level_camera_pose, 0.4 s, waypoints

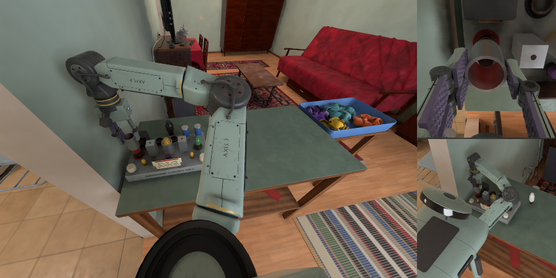R -303 373 379, 0 100 0, 98 0 18, 41. Base. Camera 529, 0 71 70, 100 0 0
R424593345500600500598500518041 B500500500

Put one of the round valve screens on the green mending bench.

R424583345500600500598500518037
